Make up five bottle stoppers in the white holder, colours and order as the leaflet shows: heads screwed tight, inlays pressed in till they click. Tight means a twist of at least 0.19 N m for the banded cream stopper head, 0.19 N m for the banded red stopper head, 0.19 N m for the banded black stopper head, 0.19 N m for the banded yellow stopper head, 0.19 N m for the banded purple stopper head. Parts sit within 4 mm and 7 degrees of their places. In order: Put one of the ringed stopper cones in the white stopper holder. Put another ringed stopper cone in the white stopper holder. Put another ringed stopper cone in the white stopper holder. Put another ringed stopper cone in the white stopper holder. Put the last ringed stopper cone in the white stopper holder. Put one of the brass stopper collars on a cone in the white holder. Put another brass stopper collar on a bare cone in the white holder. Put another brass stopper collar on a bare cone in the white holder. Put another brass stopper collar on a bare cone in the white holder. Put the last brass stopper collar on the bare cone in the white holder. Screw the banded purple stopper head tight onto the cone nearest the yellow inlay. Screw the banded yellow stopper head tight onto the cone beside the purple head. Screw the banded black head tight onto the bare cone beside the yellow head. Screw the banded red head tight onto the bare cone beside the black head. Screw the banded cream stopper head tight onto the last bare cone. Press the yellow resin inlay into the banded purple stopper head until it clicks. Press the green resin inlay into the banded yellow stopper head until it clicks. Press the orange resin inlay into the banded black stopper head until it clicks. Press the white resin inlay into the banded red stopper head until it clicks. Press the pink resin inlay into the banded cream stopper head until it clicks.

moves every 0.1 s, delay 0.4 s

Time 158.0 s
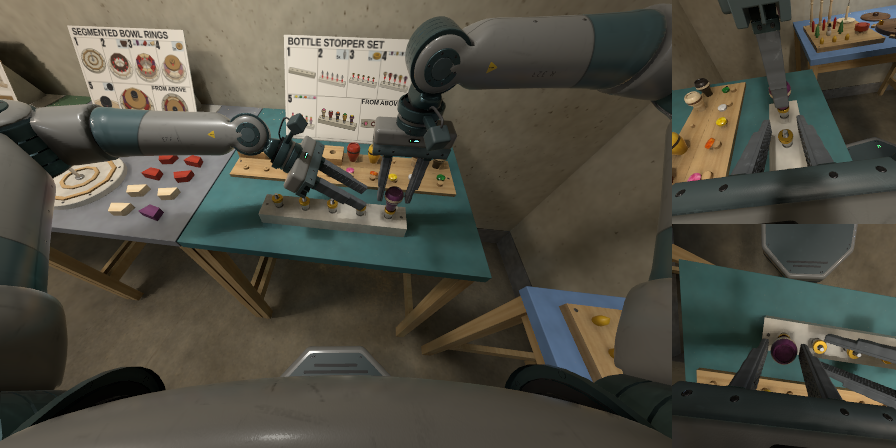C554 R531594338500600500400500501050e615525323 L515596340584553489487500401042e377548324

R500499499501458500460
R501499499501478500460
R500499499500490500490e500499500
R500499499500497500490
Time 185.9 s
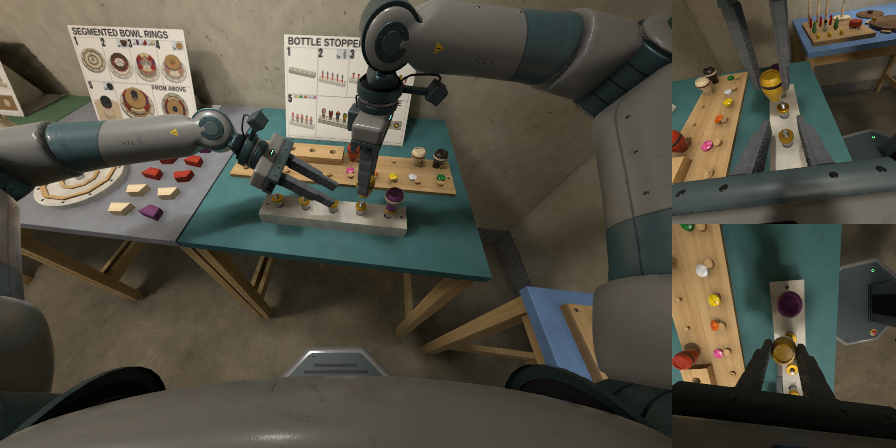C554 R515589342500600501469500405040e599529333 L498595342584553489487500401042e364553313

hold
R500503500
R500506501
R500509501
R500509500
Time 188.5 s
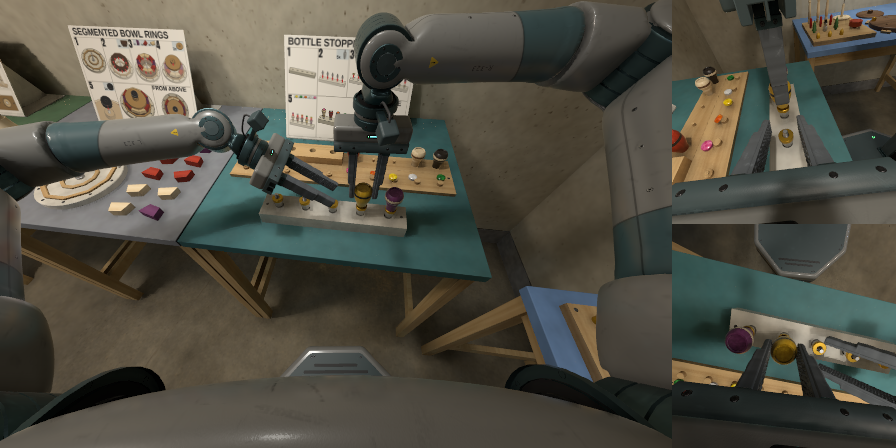C554 R514593340500600500404500528040e598524332 L498595342584553489487500401042e365553313

R501504499500583500500e498485496
R501504499500584500500e497485496
R501504499500584500500e497484495
R501504499500584500500e496483495
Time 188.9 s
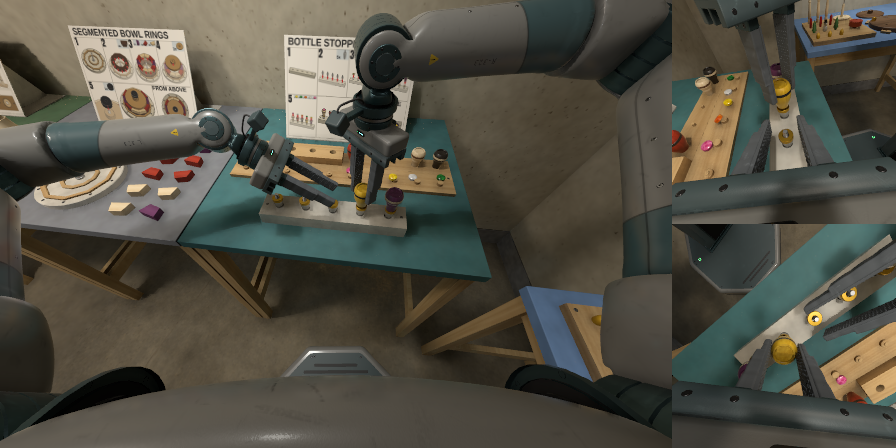C554 R514593340500600500460500592040e598519331 L498595342584553489487500401042e365553313

R501504499500584500500e495483495
R501504499500584500500e495481494
R501504499500584500500
R501504499500584500500
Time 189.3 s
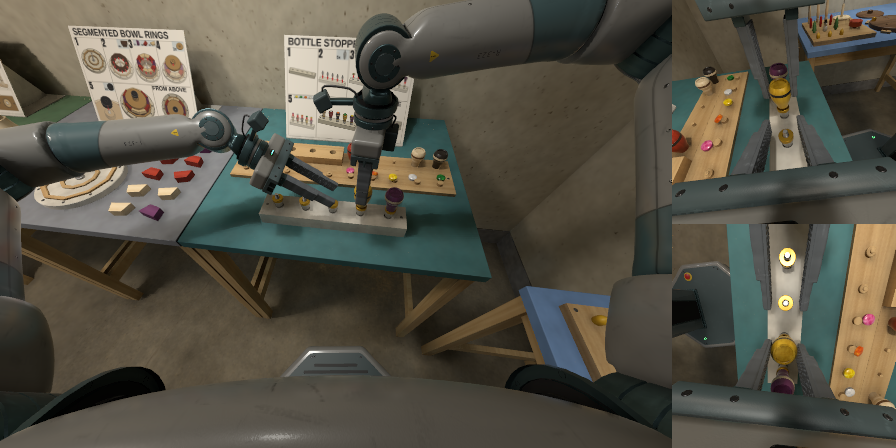C554 R514593340500600500544500590040e597513329 L498596342584553489487500401042e365553313

R501504499500584500500
R501504499500584500500e490479493
R501504499500583499500e488477492
R501504499500583500500e487475491
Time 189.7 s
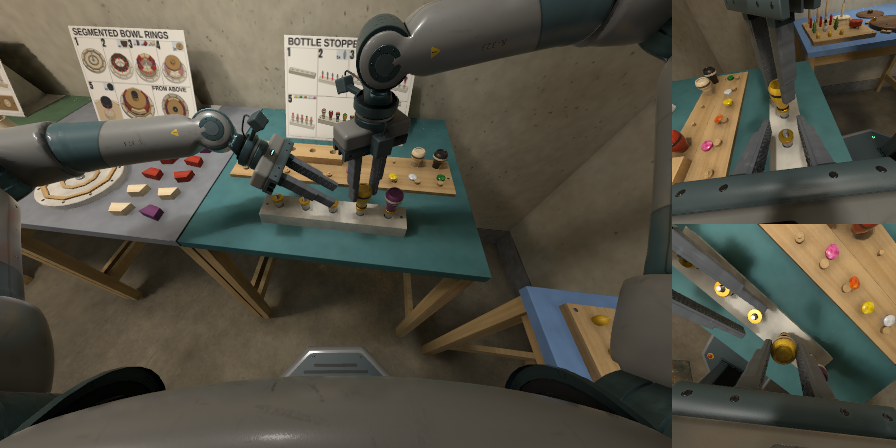C554 R514593341500600500597501523040e596506327 L498596342584553489487500401042e365553313

R501504498500583500500
R501502498500569500500
R501500498500549500514 L501500499
R501500499500528500510
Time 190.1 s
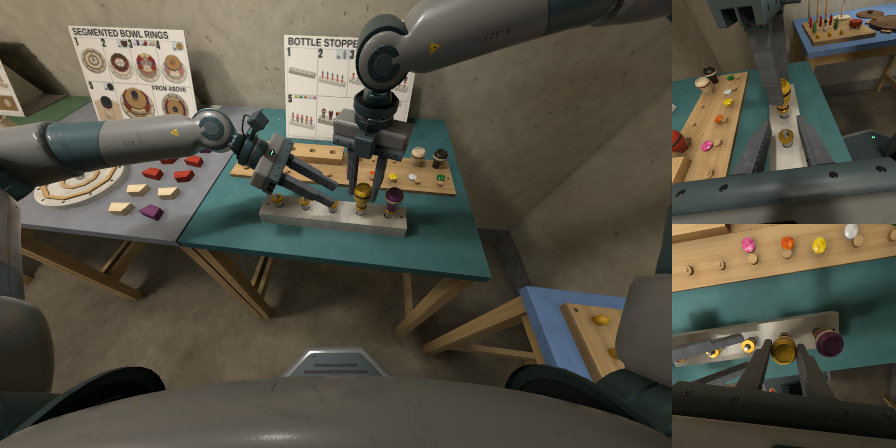C554 R514593341500600500580500440040e593499324 L498595342584553489487500401042e365553313

R501499499
R501497499500505500500
hold
hold
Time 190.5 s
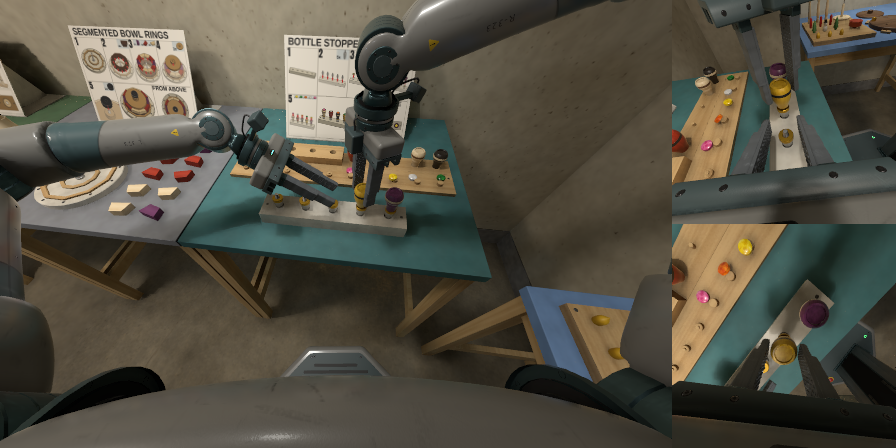C554 R514594340500600500531500405050e590493321 L498596342584553489487500401042e365553313

hold
R500499499500476500500
R500499499500451500500
R501499499500431500500
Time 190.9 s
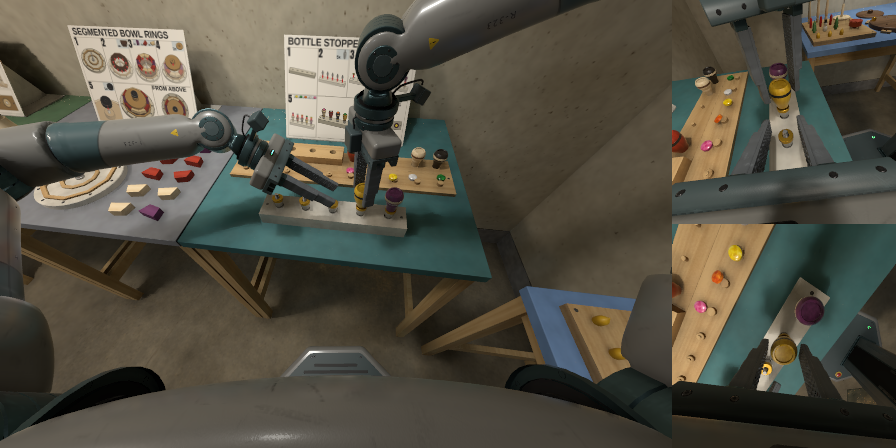C554 R514593340500600500527500404050e590493321 L498596342584553489487500401042e365553313

R501499499500422500500e510527512
R501500499500419500500
R501500499500417500500
R500500499500417500500e508526510
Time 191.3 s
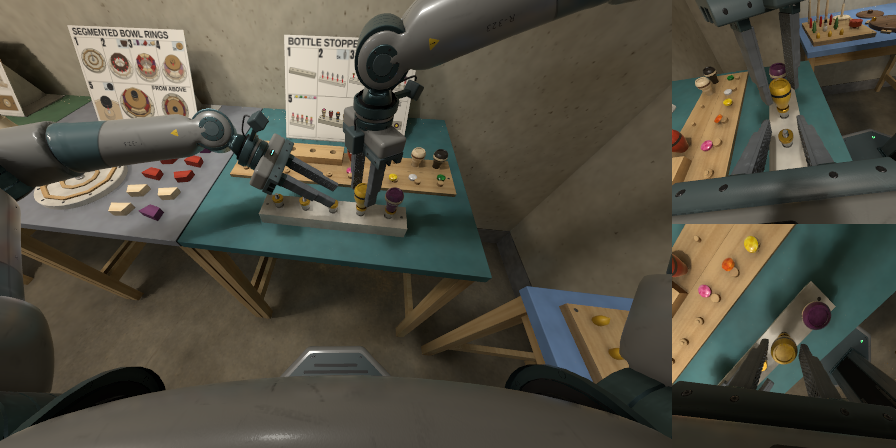C554 R514593340500600500560500420050e592497323 L498596342584553489487500401042e365553313

R501499499500417500500
R501499499500417500500
R501499499500417500500e506523508
R500500499500417501500
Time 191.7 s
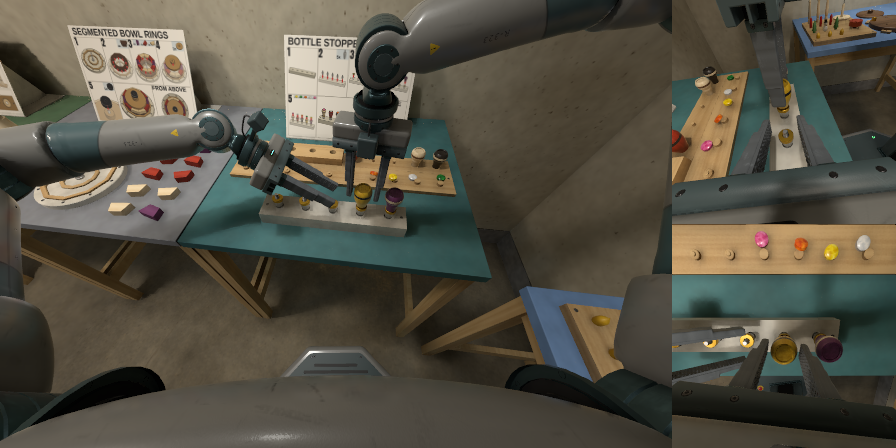C554 R514593340500600500600500494050e595505326 L498596342584553489487500401042e365553313

R500500499500417501500
R501500499500417500500e503522507
R501499499500417500500
R501499499500417500500
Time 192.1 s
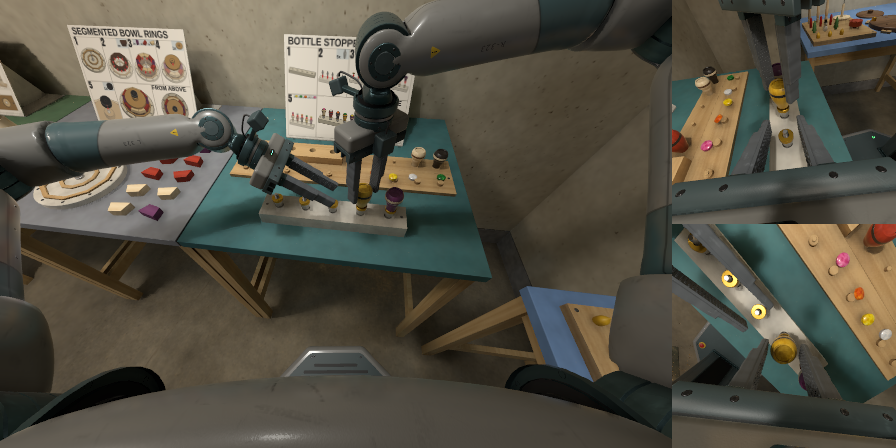C554 R514593340500600500576500565050e596510328 L498595342584553489487500401042e364553313

R500499499500417500500e501519506
R500500499500417500500
R501500499500417500500
R501500499500417500500e500518505
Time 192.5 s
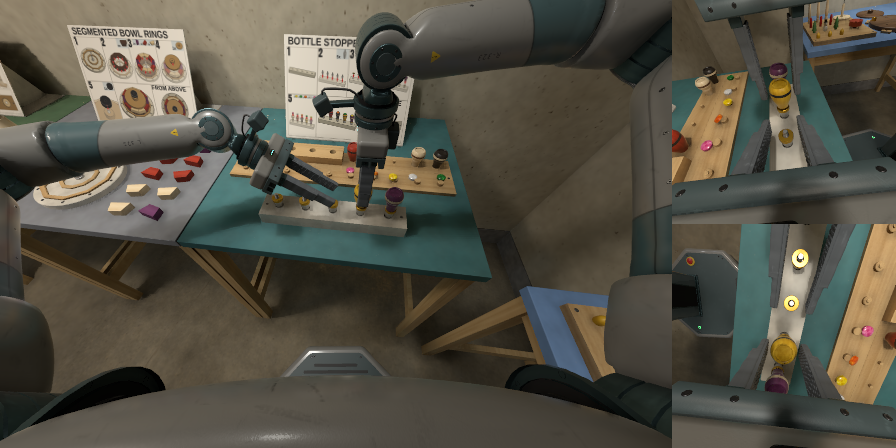C554 R514593340500600500488500599050e598518330 L498595342584553489487500401042e364553313

R501499499500417500500
R500499499500417500500
R500499499500418500500e499515504
R500500499500419500500
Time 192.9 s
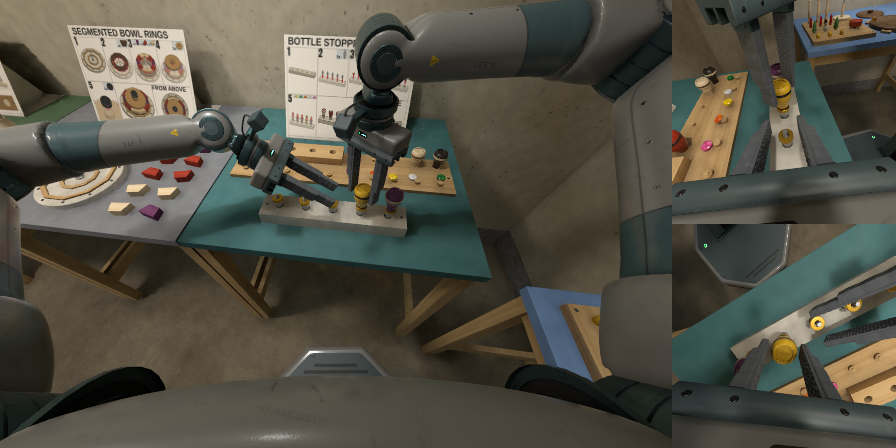C554 R514593340500600500416500554050e598524332 L498596342584553489487500401042e364553313

R501499499500420500500
R501500499500420500500
R501499499501422500500e499515503
R500500499501437500500
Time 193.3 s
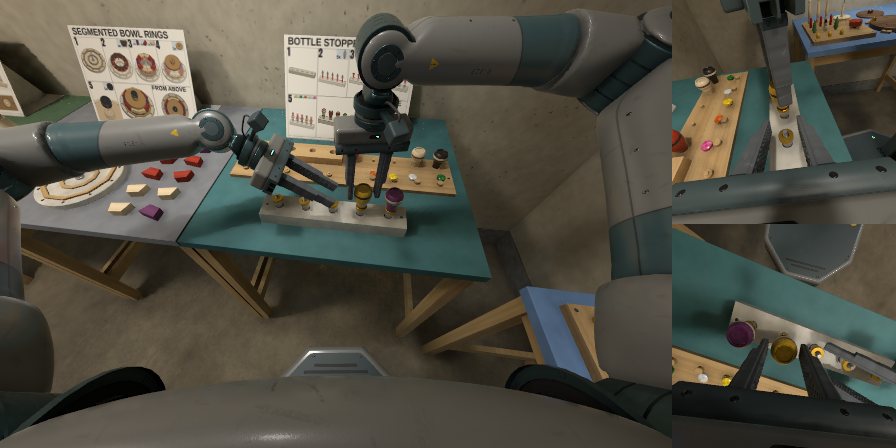C554 R514593340500600500404500471050e598528333 L498596342584553489487500401042e364553313

R500499499501456500460
R500499499500476500460
R501499499500489500490
R501499499500496500490
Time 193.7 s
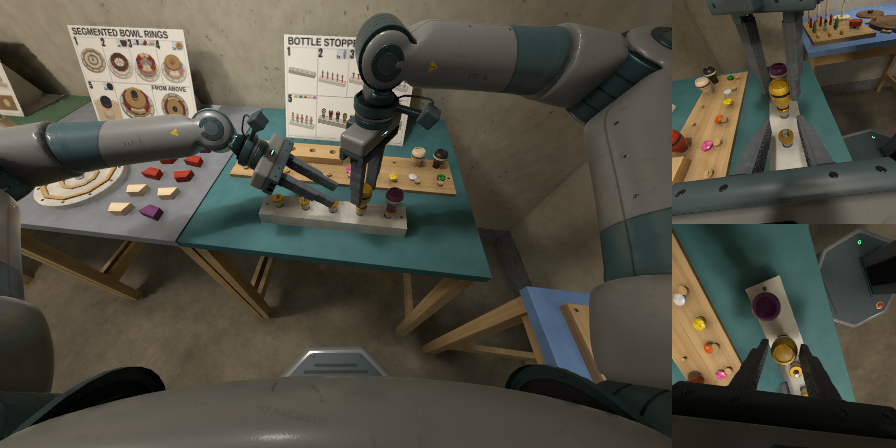C554 R514593340500600500448500414050e598532334 L498596342584553489487500401042e364553313

R501499499500499500490
hold
hold
hold
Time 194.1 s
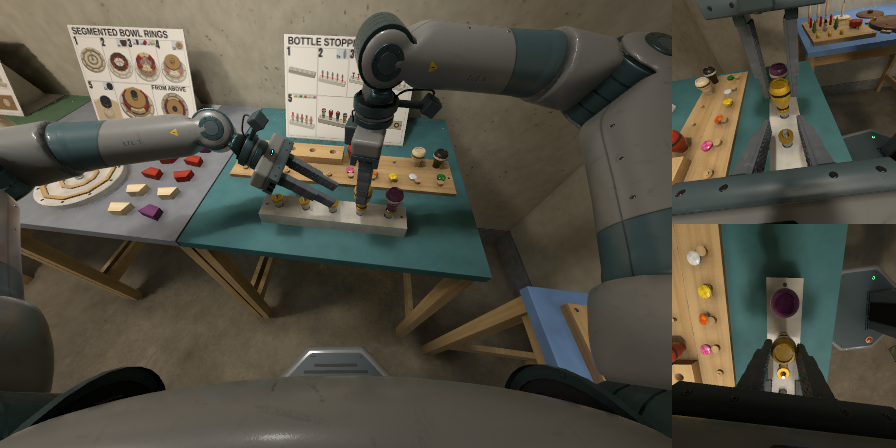C554 R514593340500600500475500403039e598533334 L498595342584553489487500401042e364553313

hold
R500502499500523500500
R500504499500546500500e501494499
R501505499500566500500
R501505499500574500500
R501505499500578500500
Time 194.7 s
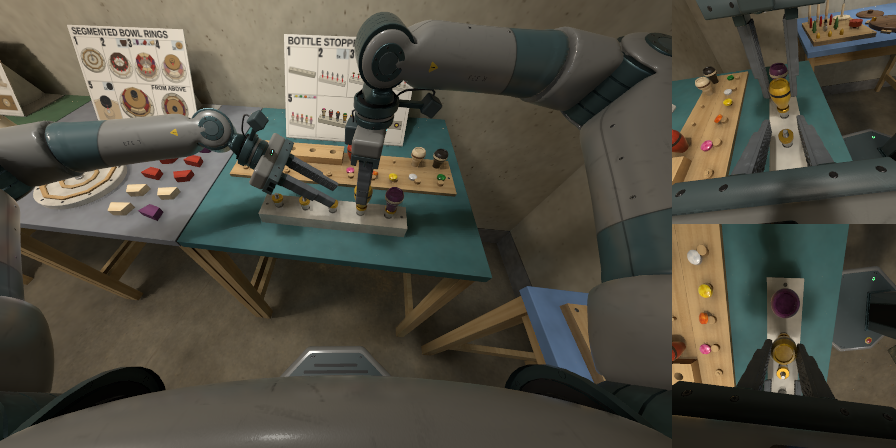C554 R514593340500600500472500404039e598533334 L498595342584553489487500401042e364553313

R501505499500579500500e499490498
R501505499500581500500e498489498
R501505499500582500500e500487497
R501505499500583500500e500487497
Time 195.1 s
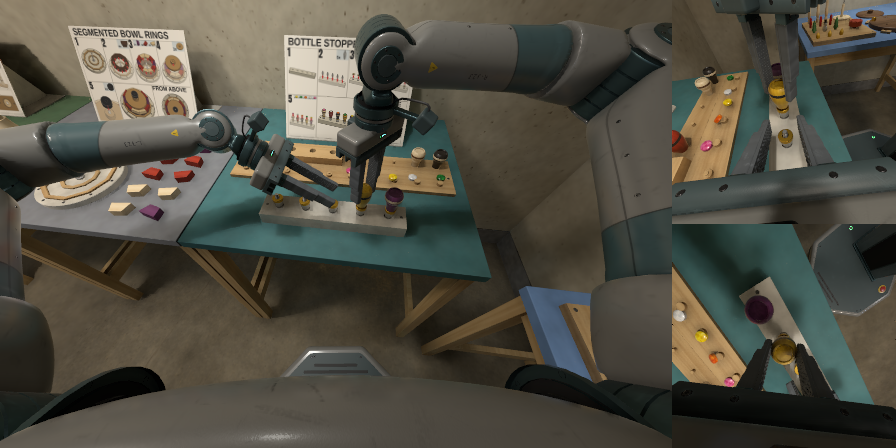C554 R514593340500600500422500438039e598531334 L498596342584553489487500401042e365553313

R501505499500583500500e499487497
R501505499500583500500e499487497
R501505499500583500500e499487497
R501505499500584500500e498487497
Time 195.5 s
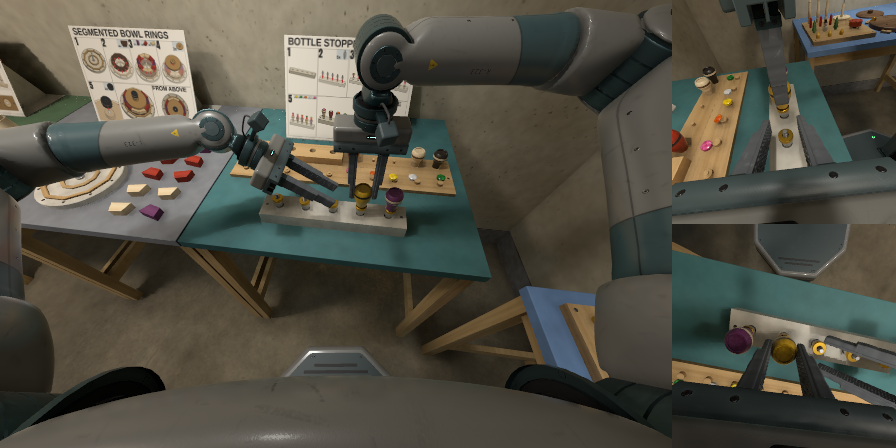C554 R514593340500600500402500517039e598527333 L498596342584553489487500401042e365553313

R501505499500584500500e499488497
R501505499500584500500e499486496
R501505499500584500500e500484495
R501505499500584500500
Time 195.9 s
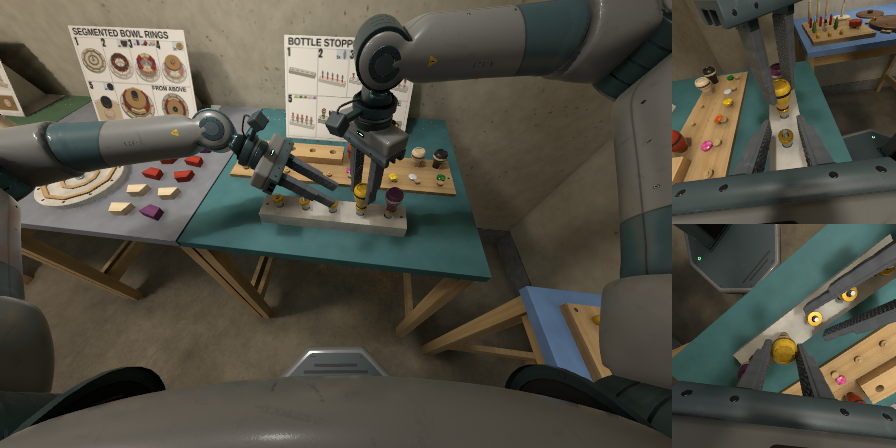C554 R514593340500600500459500591039e598520331 L498596342584553489487500401042e365553313

R501505499500584500500
R501504499500583500500
R501504498500583500500e494483495
R501504498500584500500e494480494
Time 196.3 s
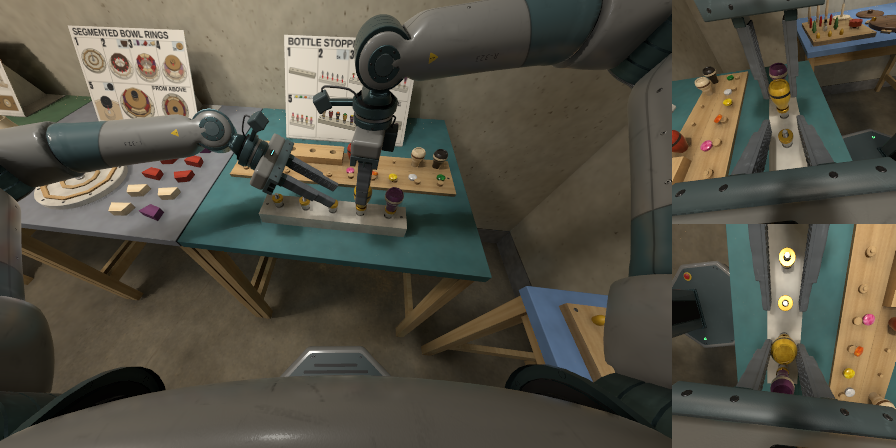C554 R514593341500600500535500594039e597516330 L498596342584553489487500401042e365553313

R501504498500584500500e493479493
R501504499500584500500e492479493
R501504499500584500500e490479493
R501504499500584499500e489478493
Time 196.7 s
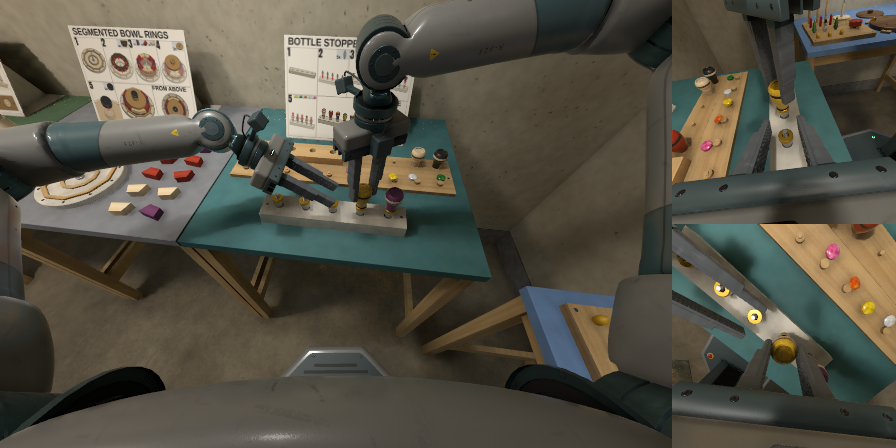C554 R514594340500600500594500534039e597511328 L498596342584553489487500401042e365553313

R501504499500583500500e488478492
R501503499500568500500
R501501499500548500515
R501500499500527500511
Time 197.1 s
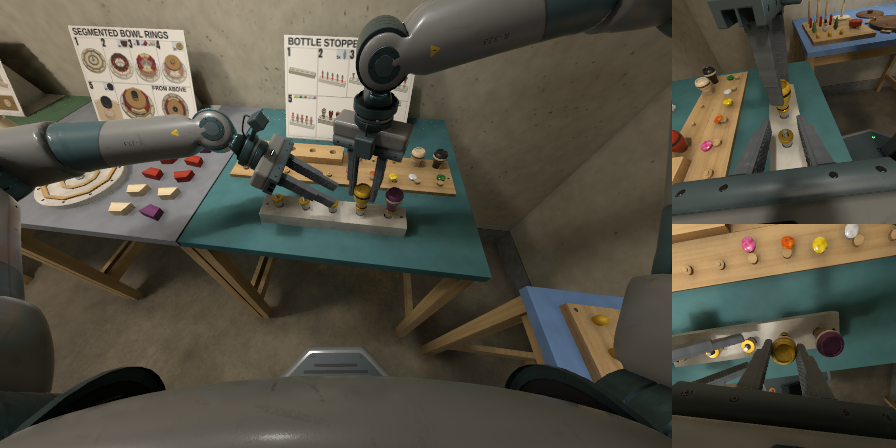C554 R514594340499600500586501449039e595503326 L498596342584553489487500401042e365553313

R501499499
hold
R501498498500502500500
hold
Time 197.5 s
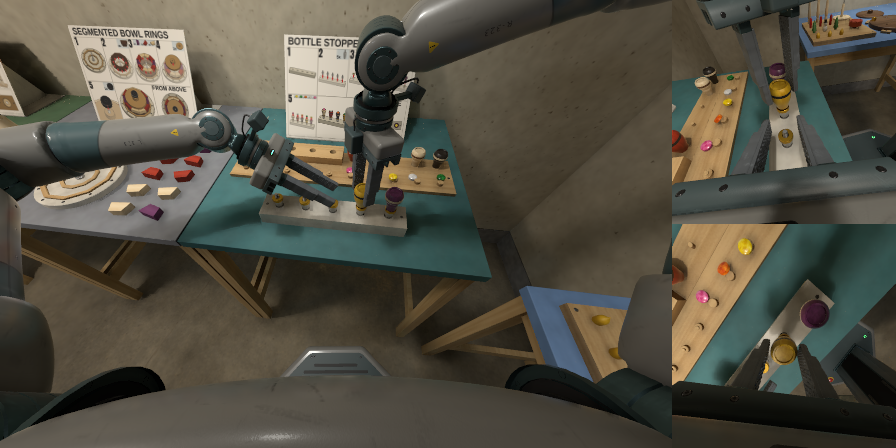C554 R514594340500600500534500406053e592497323 L498595342584553489487500401042e365553313

hold
hold
hold
R501499499500476500500
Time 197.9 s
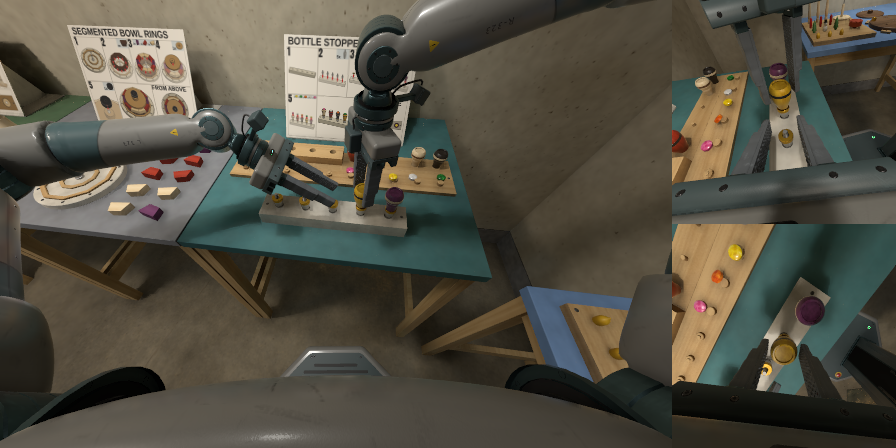C554 R514594340500600500527500404050e591495322 L498595342584553489487500401042e365553313

R500498499500451500500
R501498499500430500500
R501499499500422500500e509525511
R501499499500419500500
R500500499500418500500
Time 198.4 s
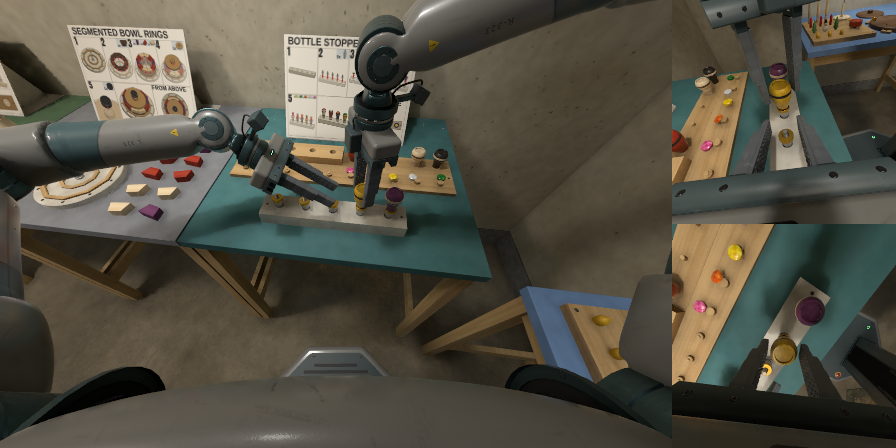C554 R514594340500600500536500407050e592497323 L498595342584553489487500401042e365553313

R500500499500417500500e507524509
R501500499500417501500
R501499499500417501500
R501499499500417501500
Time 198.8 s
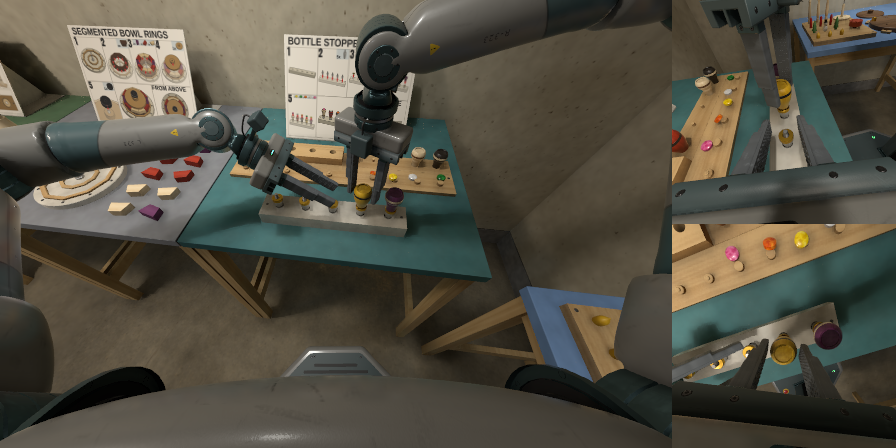C554 R514593340500600500588500452050e594503325 L498596342584553489487500401042e364553313

R501499499500417500500e503521507
R501500499500417500500
R500500499500417500500
R500499499500417500500e502519506
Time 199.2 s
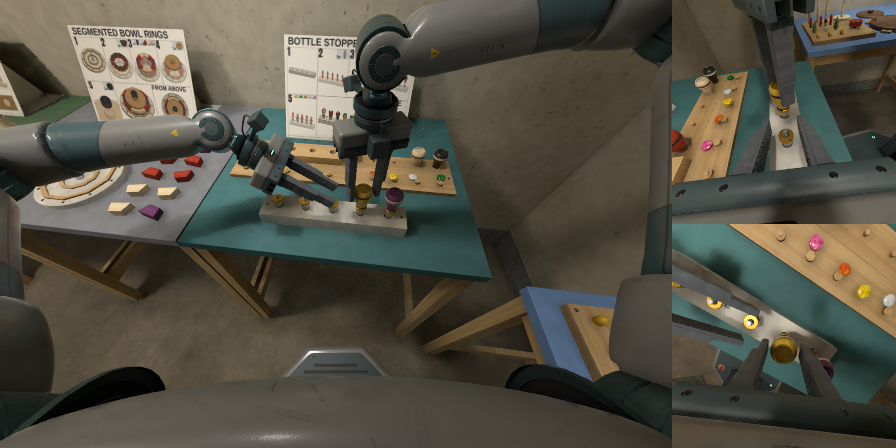C554 R514593340500600500588500547050e597512328 L498596342584553489487500401042e364553313

R500499499500417500500
R501499499500417500500
R501500499500417500500e501518505
R501500499500417500500
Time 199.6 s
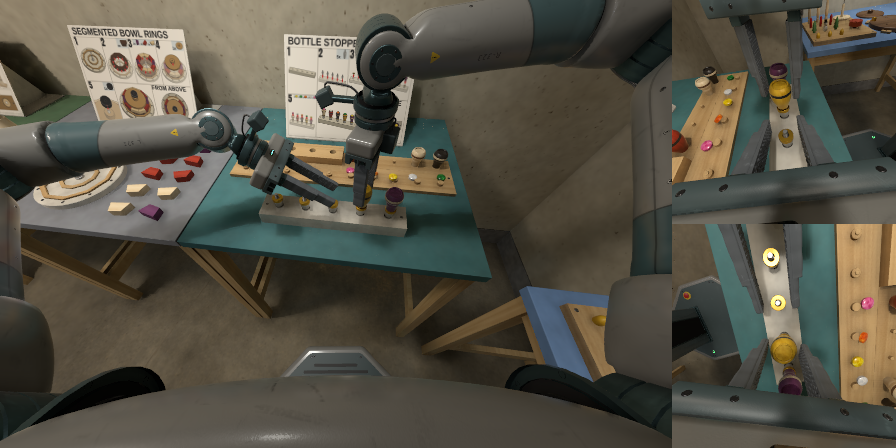C554 R514593340500600500531500595050e598517330 L498595342584553489487500401042e365553313

R501500499500417500500
R500499499500417500500
R500499499500418500500e500516504
R500499499500420500500
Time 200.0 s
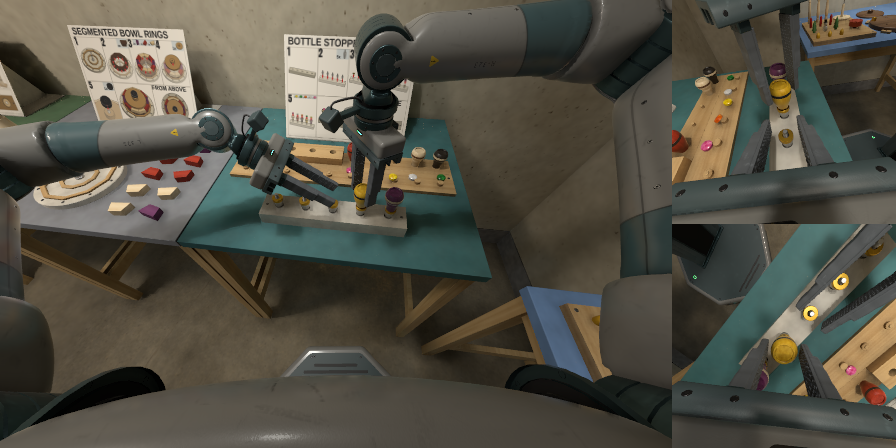C554 R514593340500600500438500578050e598523332 L498595342584553489487500401042e364553313

R500499499500421500500
R500500499500421500500
R501500499500421500500e499514503
R501500499500421500500
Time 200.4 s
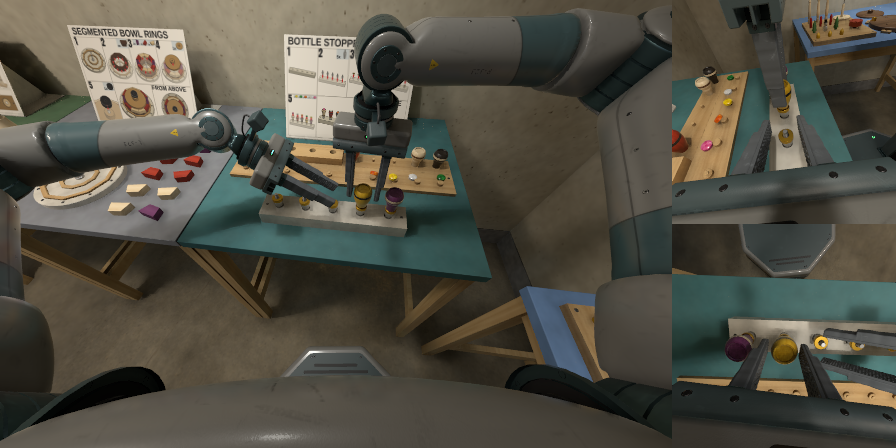C554 R514593340500600500401500514050e598528333 L498596342584553489487500401042e364553313

R501499499501435500500
R501499499500454500460
R500499499500474500460
R500499499500488500460
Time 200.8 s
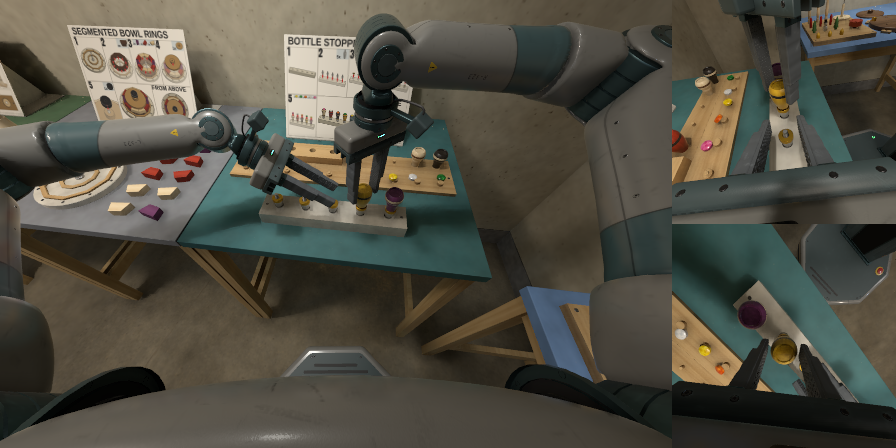C554 R514593340500600500424500435050e598532334 L498595342584553489487500401042e364553313

R500499499500496500490
R501499499500499500490
R501499499500500500490
hold
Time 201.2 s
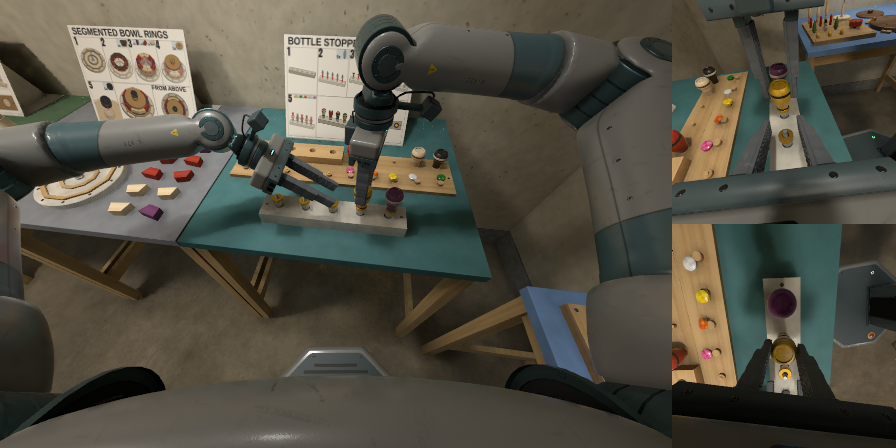C554 R514593340500600500472500404040e598535334 L498595342584553489487500401042e364553313

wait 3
R501502499501523500500
R501504499501546500500e500494499
R501505499500566500500e500490498
R501505499500575500500
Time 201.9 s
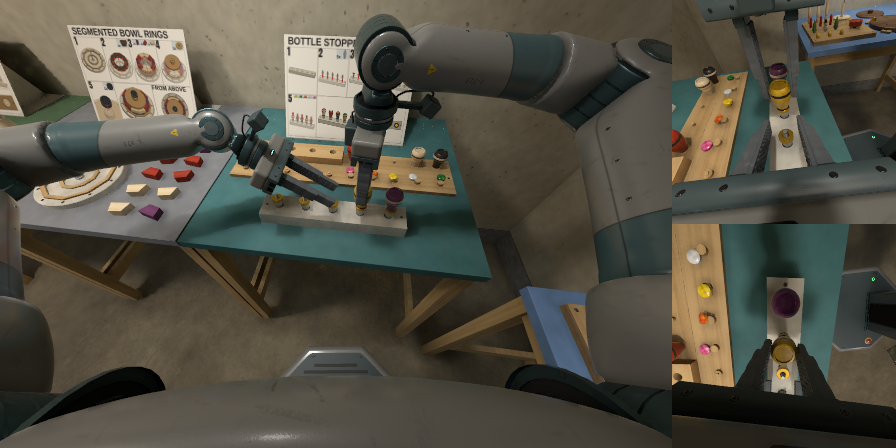C554 R514593340500600500475500403040e598535334 L498595342584553489487500401042e364553313

R501505499500578500500
R501505499500579500500
R501505499500579500500e500490498
R501505499500580500500e499489498
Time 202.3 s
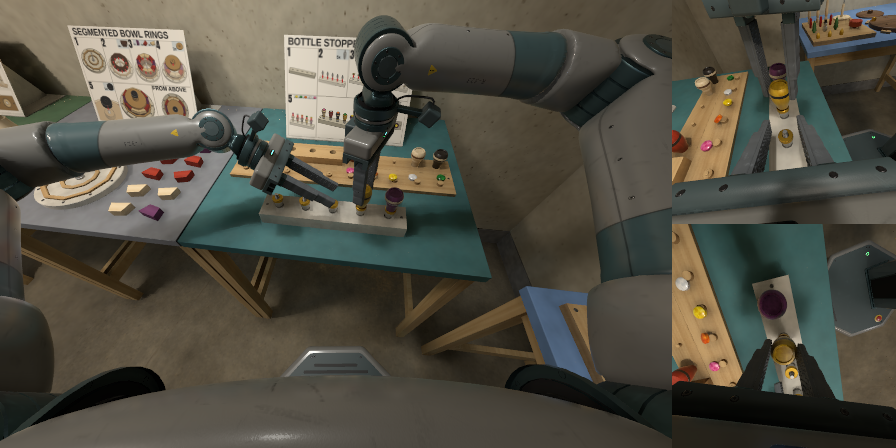C554 R514594340500600500444500417040e598533334 L498596342584553489487500401042e364553313

R501505500500581500500e499489498
R501505499499582500500e498490498
R501505499499583500500e499487497
R501504499500583500500
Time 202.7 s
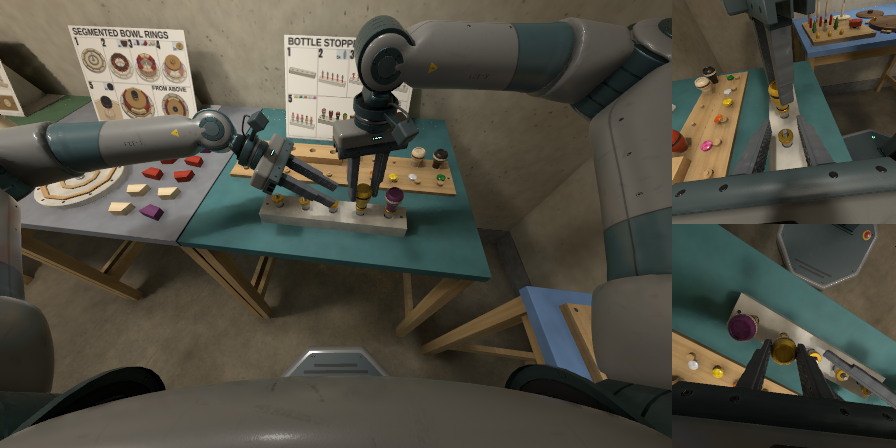C554 R514594340500600500401500485040e598529333 L498596342584553489487500401042e365553313

R501505499500583500500
R501504499500583500500
R501505499500584500500e498487497
R501504499500584500500e498485496
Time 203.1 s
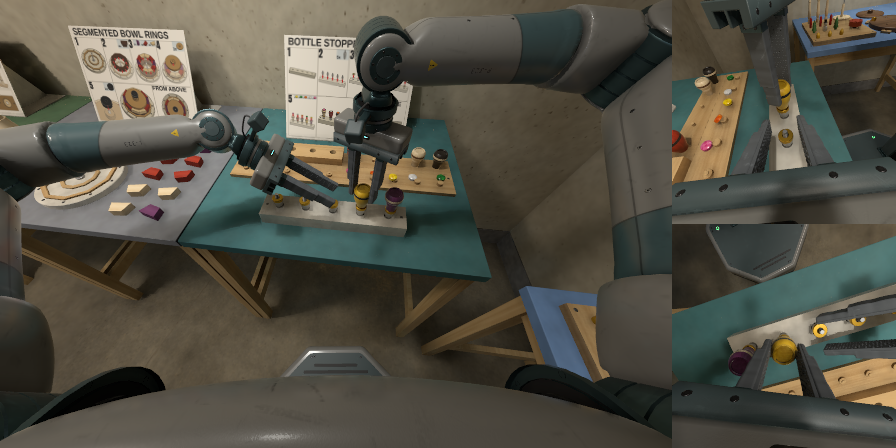C554 R514594340500600500431500572040e598523332 L498596342584553489487500401042e365553313

R501504499500584500500e497484496
R502504499500584500500e497483495
R502504499500584500500
R501504499500584500500
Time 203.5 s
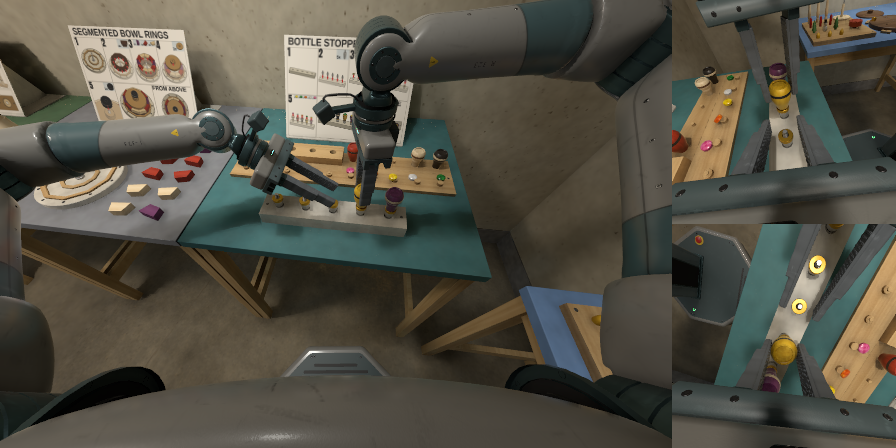C554 R514594340500600500500500600040e598520331 L498596342584553489487500401042e365553313

R501505499500583499500
R501504499500583499500e493481495
R501504499500584499500e492481495
R501504498500584500500e492478493
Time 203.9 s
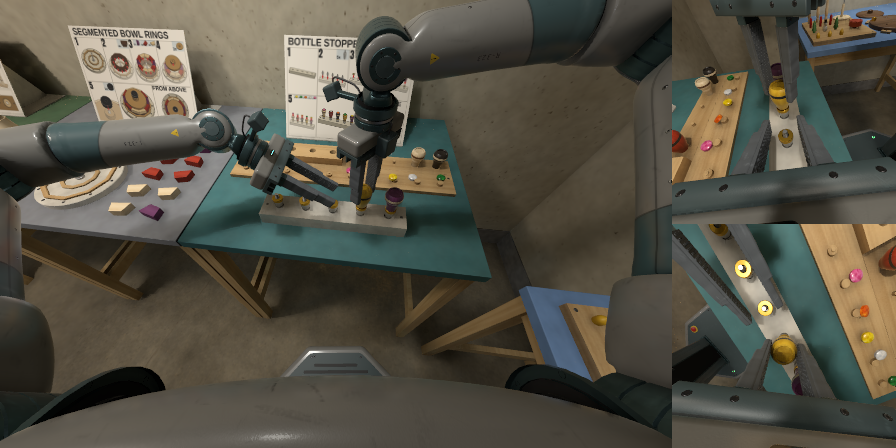C554 R514594340499600500577500564040e598514329 L498596342584553489487500401042e365553313

R501504498500584500500e491478493
R501504499500583500500e491477492
R501503499500571500500
R501501499499550500514
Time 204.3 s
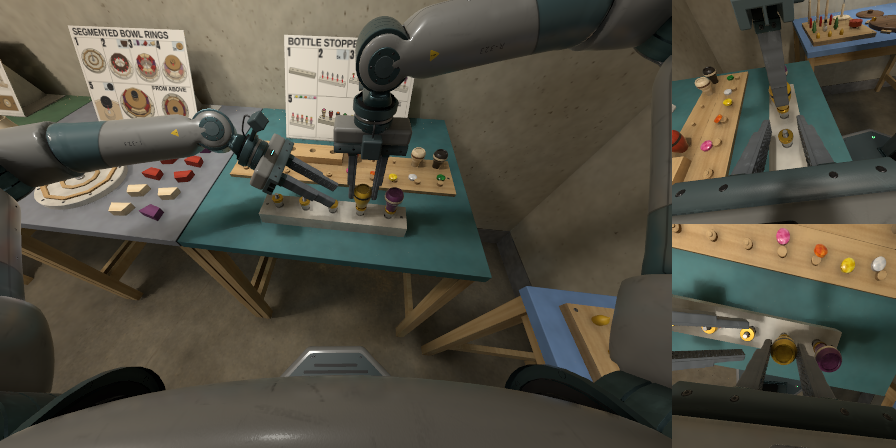C554 R514594341500600500596500471040e595506327 L498596342584553489487500401042e365553313

R501500499499529499510
R501499499500514500500
hold
hold
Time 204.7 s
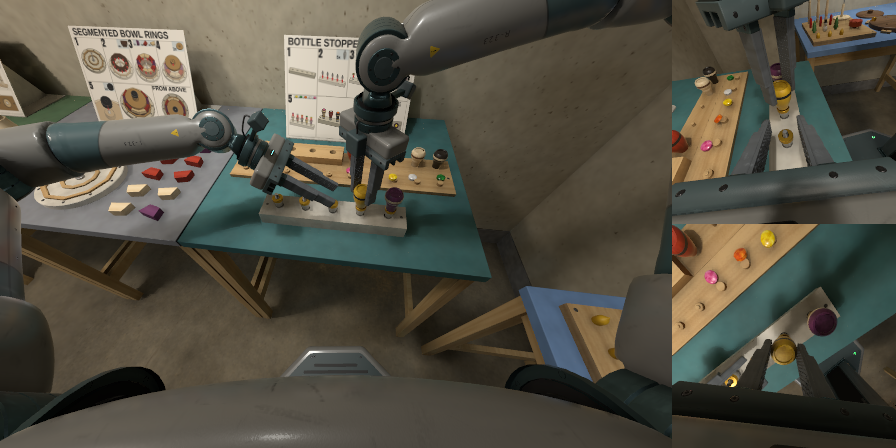C554 R514594340499600500544501410040e593500324 L498596342584553489487500401042e365553313

hold
hold
hold
hold
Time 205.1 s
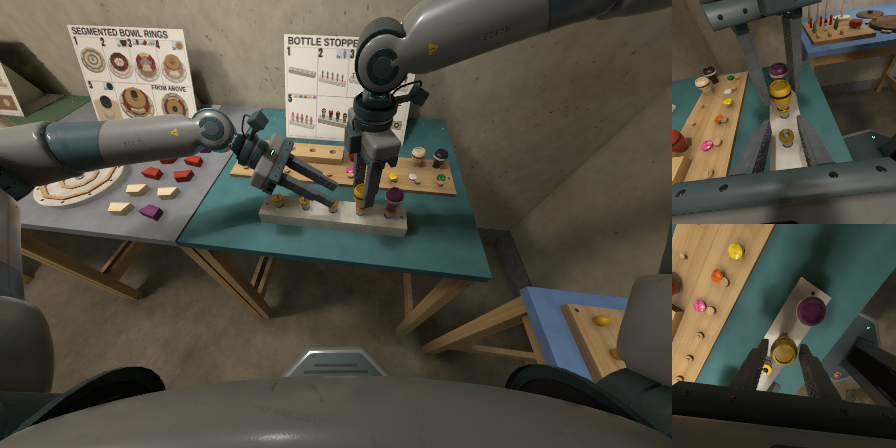C554 R514594340500600500528500404050e593498323 L498595342584553489487500401042e365553313

R500499499500476500500
R500498499500451500500
R501498499500431500500
R501499499500422500500e507524510
R501499499500419500500
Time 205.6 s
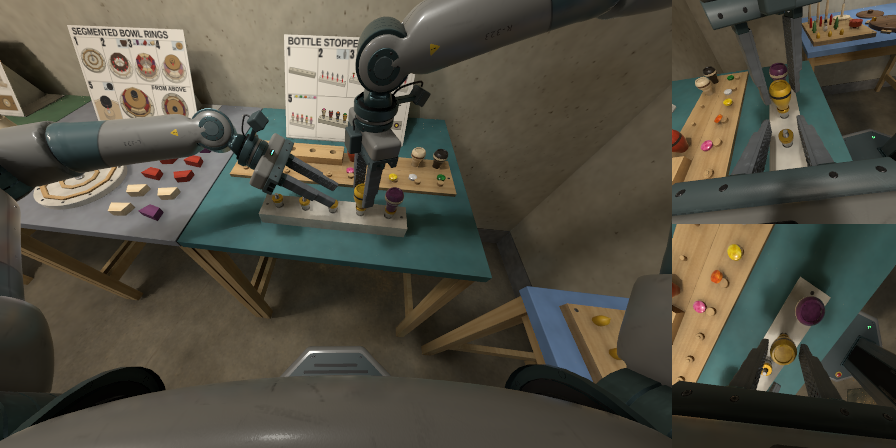C554 R514594340500600500531500405050e593499324 L498595342584553489487500401042e365553313

R500500499500417500500
R500499499500417500500
R501500499500417500500e505523508
R501500499500417500500
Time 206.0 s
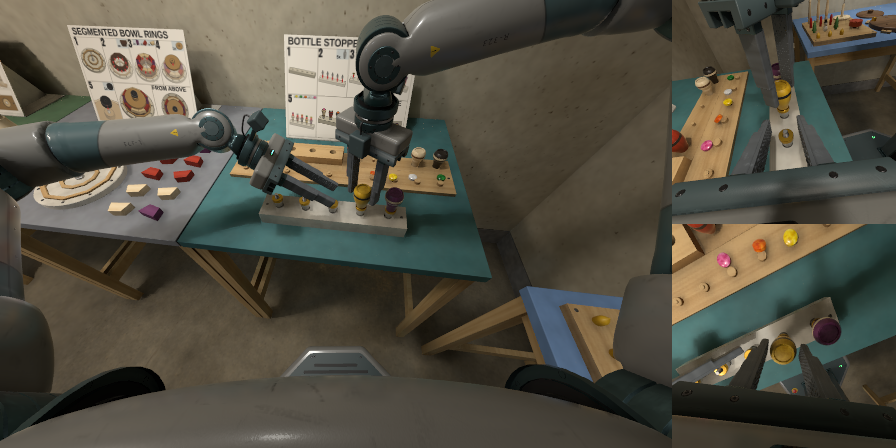C554 R514594340500600500588500452050e595506326 L498596342584553489487500401042e364553313

R501500499500417501500
R501499499500417501500e503521506
R501499499500417500500
R500499499500417500500
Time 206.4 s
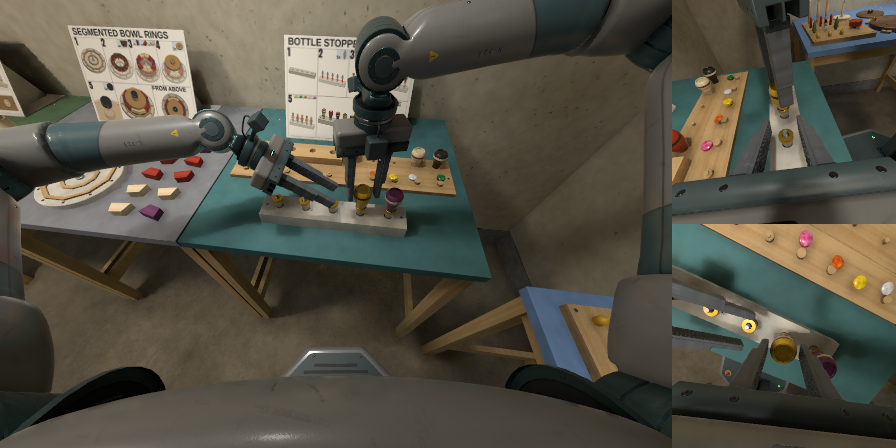C554 R514594340500600500593500537050e597513329 L498596342584553489487500401042e364553313

R500500499500417500500
R500500499500417500500e501518505
R501500499500417500500
R501499499500417500500
